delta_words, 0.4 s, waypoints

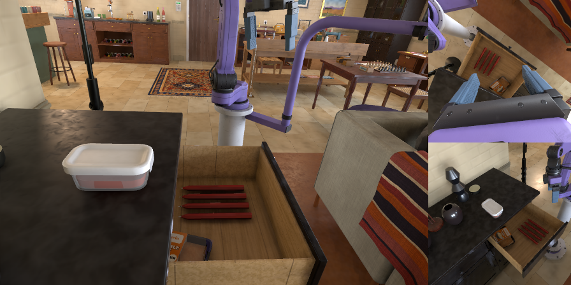R 138 78 646, 17 99 1, 73 -12 -67, 94. Camera 594, 3 48 88, 100 -6 0

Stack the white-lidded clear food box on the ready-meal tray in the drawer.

R left 44 down 26 near 34 tipaway 2 ccw 28 tipright 1
